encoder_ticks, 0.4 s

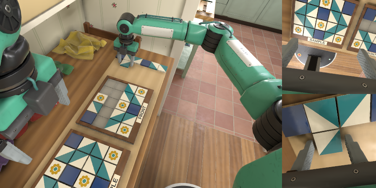R joints 83 72 -86 76 89 -87 99, 588 -617 868, -1 0 -100, -100 9 1, 57. L joints 102 1 -67 71 95 -115 74, 577 -82 1154, 0 0 -100, 0 -100 0, 110. Torso joints 556. Base. Camera 399 15 1435, 8 -62 -78, -96 -25 9
2997,2862,1067,2911,3056,1055,3178,57,3208,2055,1282,2857,3123,738,2889,110,556,0,0,2048

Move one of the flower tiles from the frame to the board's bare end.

3020,2861,1083,2926,3054,1016,3193,57,3208,2056,1282,2858,3123,738,2889,110,556,0,0,2048
